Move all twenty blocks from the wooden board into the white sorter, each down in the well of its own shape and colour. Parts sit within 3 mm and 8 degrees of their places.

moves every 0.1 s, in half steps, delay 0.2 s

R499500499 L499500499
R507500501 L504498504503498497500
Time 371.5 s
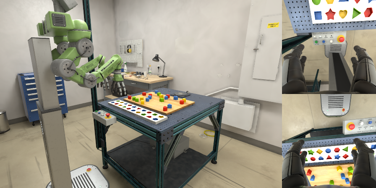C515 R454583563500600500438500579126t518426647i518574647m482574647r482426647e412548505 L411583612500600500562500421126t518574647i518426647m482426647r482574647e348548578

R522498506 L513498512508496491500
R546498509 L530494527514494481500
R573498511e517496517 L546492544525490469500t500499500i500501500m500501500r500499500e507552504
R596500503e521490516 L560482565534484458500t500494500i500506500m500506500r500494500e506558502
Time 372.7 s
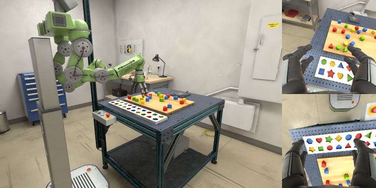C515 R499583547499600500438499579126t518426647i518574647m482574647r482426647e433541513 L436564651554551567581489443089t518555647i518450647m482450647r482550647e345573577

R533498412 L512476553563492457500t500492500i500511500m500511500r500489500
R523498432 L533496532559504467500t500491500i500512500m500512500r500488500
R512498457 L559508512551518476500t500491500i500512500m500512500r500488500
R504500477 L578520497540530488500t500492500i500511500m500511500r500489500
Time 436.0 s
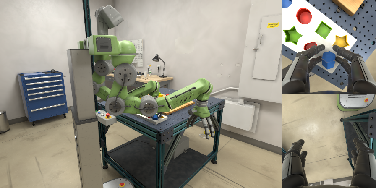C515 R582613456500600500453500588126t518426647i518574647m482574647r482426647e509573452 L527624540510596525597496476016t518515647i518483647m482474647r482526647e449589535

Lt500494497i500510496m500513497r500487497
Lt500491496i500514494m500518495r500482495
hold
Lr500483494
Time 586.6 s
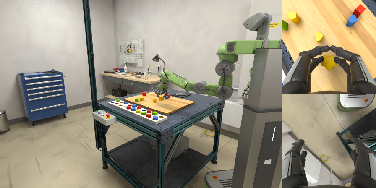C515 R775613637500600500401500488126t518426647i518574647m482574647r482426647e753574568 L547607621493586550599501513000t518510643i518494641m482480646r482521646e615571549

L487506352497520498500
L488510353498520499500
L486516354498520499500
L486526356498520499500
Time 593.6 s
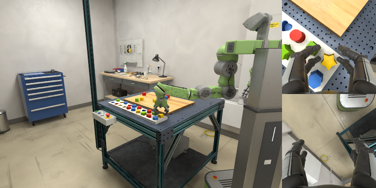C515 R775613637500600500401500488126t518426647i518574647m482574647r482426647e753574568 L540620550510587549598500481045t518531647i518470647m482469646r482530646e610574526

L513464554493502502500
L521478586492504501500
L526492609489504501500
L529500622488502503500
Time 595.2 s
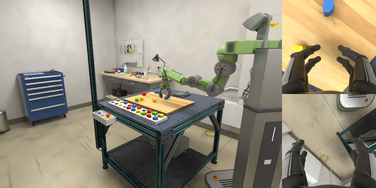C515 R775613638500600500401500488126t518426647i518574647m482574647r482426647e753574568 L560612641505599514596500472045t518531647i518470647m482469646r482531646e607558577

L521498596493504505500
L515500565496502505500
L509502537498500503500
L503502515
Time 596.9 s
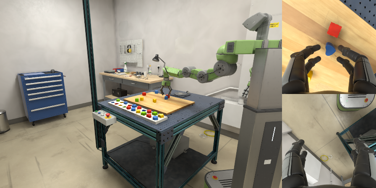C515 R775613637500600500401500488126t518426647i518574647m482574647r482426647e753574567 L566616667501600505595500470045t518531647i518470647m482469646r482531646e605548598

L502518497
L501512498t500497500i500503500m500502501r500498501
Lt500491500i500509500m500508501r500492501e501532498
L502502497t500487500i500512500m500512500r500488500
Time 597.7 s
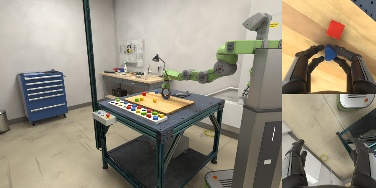C515 R775613637500600500401500488126t518426647i518574647m482574647r482426647e753574567 L566621667501600505595500470019t518517646i518482647m482482647r482518647e605553598

Lt500494499i500507498m500507498r500493498
Lt500496499i500506498m500506498r500494498
hold
Li500504499m500504499r500496499
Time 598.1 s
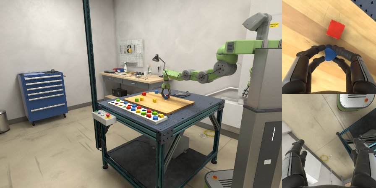C515 R775613637500600500401500488126t518426647i518574647m482574647r482426647e753574567 L566621667501600505595500470015t518515646i518484646m482483646r482517646e605553598

L502496497
L502486497
L501474496
L496462486502506501500
L487454472500516500500
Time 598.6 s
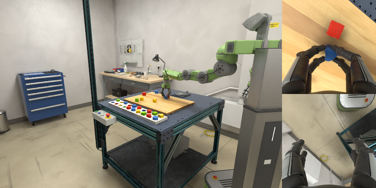C515 R775613638500600500401500488126t518426647i518574647m482574647r482426647e753574567 L566619667501600505595500470016t518515646i518484646m482483646r482517646e605552598

L472458452500532500500t500497499r500495499e484508475
L456466432500546500500i500505498m500505498r500494498e477518464
L443482411498558499500e471526456
L433492401498566499500
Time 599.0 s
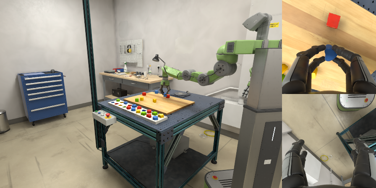C515 R775613637500600500401500488126t518426647i518574647m482574647r482426647e753574567 L560611658502600505587501450015t519515646i518484646m482483646r482517646e603555592

L429500396498572499500
L429498396498572499500
L431498397498572499500
L431498397498572499500
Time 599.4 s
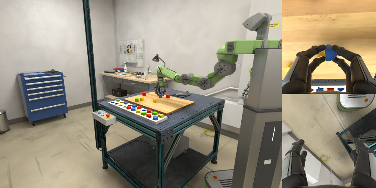C515 R775613637500600500401500488126t518426647i518574647m482574647r482426647e753574567 L547610640504600504557501418015t519515646i518484646m482484646r482517646e598559583

L431500397497572500500
L431500397499572502500
L433502398500570500500
L433506398500570500500
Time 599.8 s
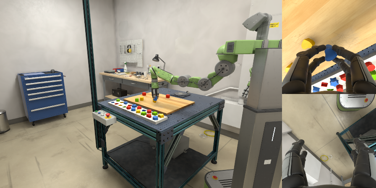C515 R775613637500600500401500488126t518426647i518574647m482574647r482426647e753574568 L532610618506600501507500400015t519515646i518484646m482484646r482517646e590562574

L431514397499572502500
L434522400499570502500
L441526410499564502500
L451526426499554502500
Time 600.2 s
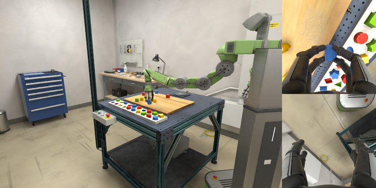C515 R775613637500600500401500488126t518426647i518574647m482574647r482426647e753574568 L517613597506600498456501410015t519515646i518484646m482484646r482517646e581564564

L465522447499538502500
L480512467500522503500
L494504485500510503500
L501500496
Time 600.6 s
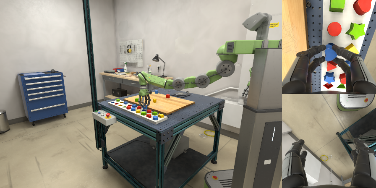C515 R775613637500600500401500488126t518426647i518574647m482574647r482426647e753574568 L507618583505600496428501430015t519515646i518484646m482484646r482517646e575565558

hold
L503498500499500502500
hold
hold
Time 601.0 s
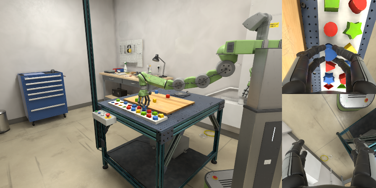C515 R775613637500600500401500488126t518426647i518574647m482574647r482426647e753574568 L506619582504600496426500432015t519515646i518484646m482484646r482517646e575566557

hold
hold
hold
L503496500
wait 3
L501502498502502501500
L501508498502504501500
L502510497
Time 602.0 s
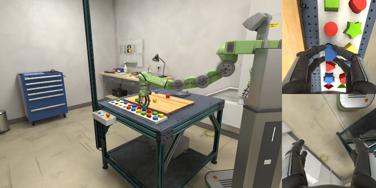C515 R775613637500600500401500488126t518426647i518574647m482574647r482426647e753574568 L506619582504600495426500432015t519515646i518484646m482484646r482517646e575566557

L502508497
L503508500t499496498i501504499m501504499r501494498
L503510500
L502512497
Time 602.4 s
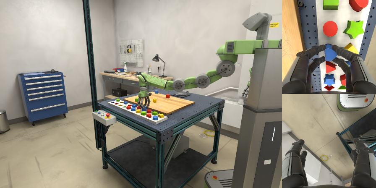C515 R775613637500600500401500488126t518426647i518574647m482574647r482426647e753574568 L506621582504600496425500434015t519515646i518484646m482484646r482516646e575567557

L502512497
L501508498
L502506497
hold
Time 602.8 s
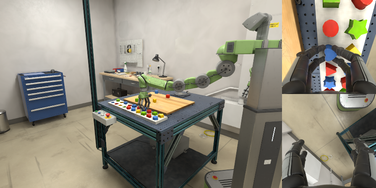C515 R775613637500600500401500488126t518426647i518574647m482574647r482426647e753574568 L506624582504600496425500434015t518514646i518484646m482484646r482516646e576568557

Lt500498499i501505499m501505499r501494498
L503498500
hold
Li501504499m501504499r501496499
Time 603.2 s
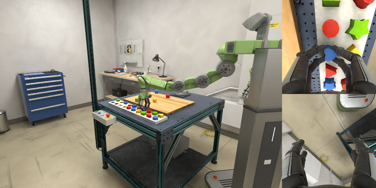C515 R775613637500600500401500488126t518426647i518574647m482574647r482426647e753574568 L506625582504600496425500434015t518514646i518483646m482484646r482516646e576568557

Lt500499500i500501500m500501500r500499500
Lt500501500i500499500m500499500r500501500
Li500498500m500498500r500501500
Lt500502500i500498500m500498500r500502500
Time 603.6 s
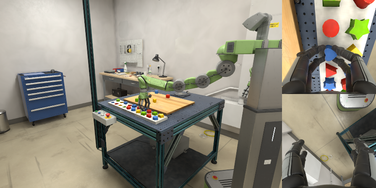C515 R775613637500600500401500488126t518426647i518574647m482574647r482426647e753574568 L506625582503600496425500434015t519515646i518483646m482484646r482516646e576568557

Lt500503500i500498500m500497500r500502500
Lt500507500i500495500m500494500r500506500
Lt500508500i500493500m500493500r500507500
hold
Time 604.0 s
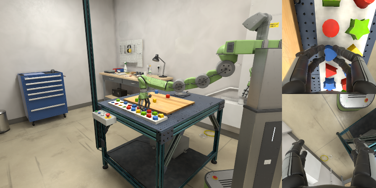C515 R775613637500600500401500488126t518426647i518574647m482574647r482426647e753574568 L506625582504600496425500434021t519518646i518481647m482481647r482519646e576568557

Lt500503501
L502496497t500502501
L502486497
L502474497
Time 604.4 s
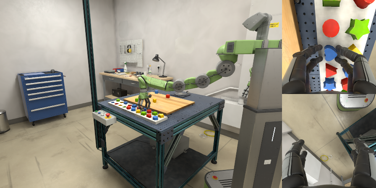C515 R775613637500600500401500488126t518426647i518574647m482574647r482426647e753574568 L506625582503600496425500434034t519525646i518475647m482475647r482525646e576568557

L503458500
L503448500
L503444500
L502450497
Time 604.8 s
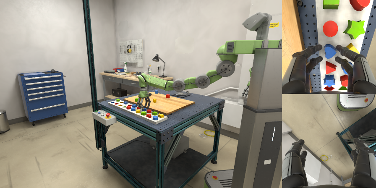C515 R775613637500600500401500488126t518426647i518574647m482574647r482426647e753574568 L506620582503600496425500434036t519526647i518474647m482474647r482526646e575567557

L502470497
L502488497
hold
hold
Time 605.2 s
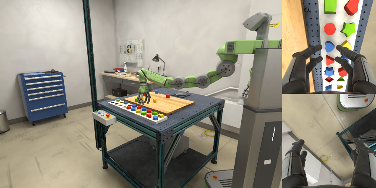C515 R775613637500600500401500488126t518426647i518574647m482574647r482426647e753574568 L506611582503600496425500434036t519526647i518474647m482474647r482526646e575563557

hold
B498502498
B494505495
B488508491
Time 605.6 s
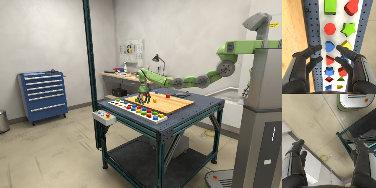C515 R775613637500600500401500489126t518426647i518574647m482574647r482426647e753574567 L506611582503600496425500434036t519526647i518474647m482474647r482526646e574562557

B484511487
B479515484
B475518480
B471521477
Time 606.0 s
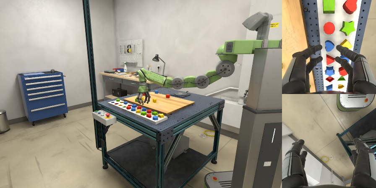C515 R776613627500600500400500492126t518426647i518574647m482574647r482426647e751574558 L505611582503600496423500436036t519526647i518474647m482474647r482526646e572562554

B467524473
B463527470
B459530467
B456533465
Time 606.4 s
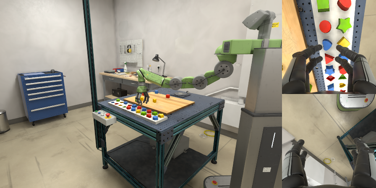C515 R776613610500600500400500499126t518426647i518574647m482574647r482426647e747574545 L502611582503600495419500442036t519526647i518474647m482474647r482526646e569562551

B453535462
B451537460
B448539458
B446541456
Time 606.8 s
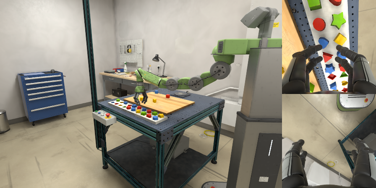C515 R773613580500600500400500510126t518426647i518574647m482574647r482426647e738574520 L498611582503600495413500451036t519526647i518474647m482474647r482526646e561562544

B444542454
L501498498 B442544452
B441545452
B441546452
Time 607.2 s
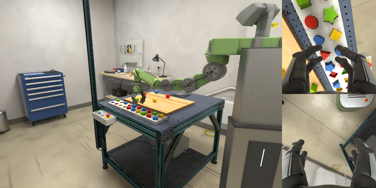C515 R764613540500600500403500525126t518426647i518574647m482574647r482426647e719574482 L493611584502600495407500464036t519526647i518474647m482474647r482526646e548562536

B440546451
B440546450
B440545451
B441545452
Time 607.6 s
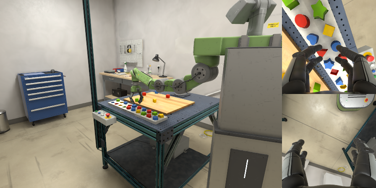C515 R752613507500600500407500537126t518426647i518574647m482574647r482426647e703574460 L488611585501600495403500477036t519526647i518474647m482474647r482526646e538562532

B441545452
B443543453
B445542454
B447541456
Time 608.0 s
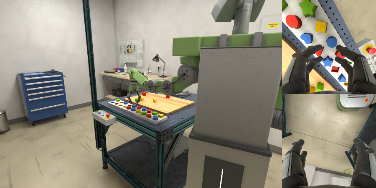C515 R731613469500600500414500551126t518426647i518574647m482574647r482426647e671574427 L483611588500600495400500493036t519526647i518474647m482474647r482526646e522562527

B448539458
B451536461
B454534463
B457532465
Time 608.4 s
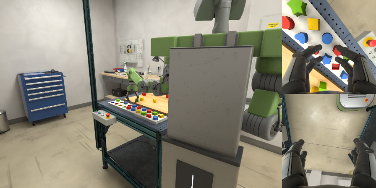C515 R710612442500600500421500562126t518426647i518574647m482574647r482426647e646574407 L479611591500600494400500505036t519526647i518474647m482474647r482526646e511562525

B461529468
B464526471
B468524474
B472521477
